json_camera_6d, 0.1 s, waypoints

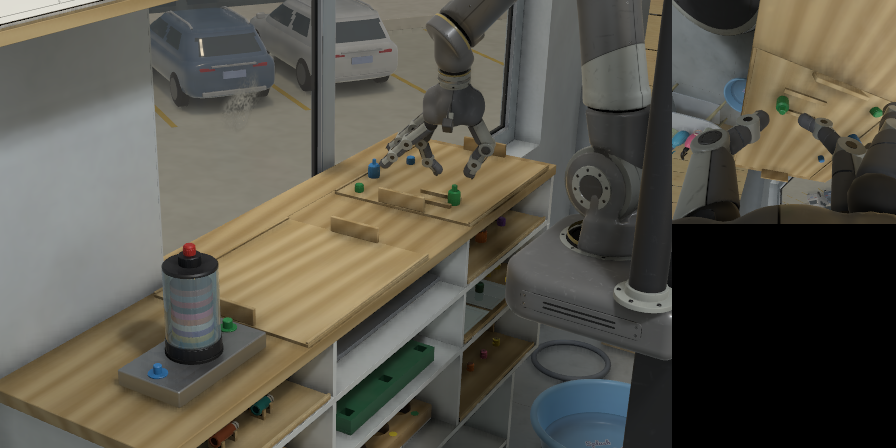R 222 -110 2094, 5 83 56, -96 -11 24, 39, tips 0 -32 176, 30 124 157, 0 30 178, -30 125 157. Base. Camera 812, 1 -92 -39
{"arm": {"position": [0.222, -0.110, 2.094], "rotation": [-0.259, 0.551, -0.793, -0.965, -0.107, 0.241], "gripper": 0.039, "thumb": [0.000, -0.032, 0.176], "index": [0.030, 0.124, 0.157], "middle": [0.000, 0.030, 0.178], "ring": [-0.030, 0.125, 0.157]}, "base": [0.000, 0.000, 0.000]}

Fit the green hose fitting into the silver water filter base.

{"arm": {"position": [0.228, -0.100, 2.113], "rotation": [-0.255, 0.557, -0.790, -0.966, -0.108, 0.236], "gripper": 0.039, "thumb": [0.000, -0.032, 0.176], "index": [0.030, 0.124, 0.158], "middle": [0.000, 0.030, 0.178], "ring": [-0.030, 0.124, 0.157]}, "base": [0.000, 0.000, -0.001]}
